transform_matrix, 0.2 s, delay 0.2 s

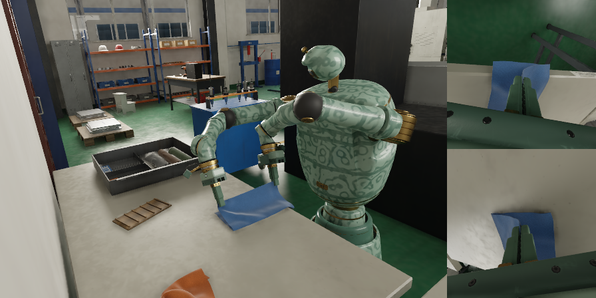R 620 -53 56, -1 44 -90, 0 -90 -44, 2. L 368 -55 57, 12 38 -92, -6 92 38, 2. Base. Camera 1065 752 570, -48 -82 -32, -85 52 -7
right matrix: 1.000 0.004 -0.008 0.620 0.007 -0.897 0.442 -0.053 -0.005 -0.442 -0.897 0.056; gripper: 0.002
left matrix: -0.991 -0.058 0.122 0.368 -0.007 0.923 0.385 -0.055 -0.135 0.380 -0.915 0.057; gripper: 0.002
base: 0.000 0.000 0.000

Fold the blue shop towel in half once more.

right matrix: 1.000 0.007 -0.007 0.621 0.009 -0.828 0.561 -0.065 -0.002 -0.561 -0.828 0.037; gripper: 0.000
left matrix: -0.990 -0.069 0.119 0.368 -0.008 0.891 0.453 -0.067 -0.137 0.448 -0.883 0.038; gripper: 0.000
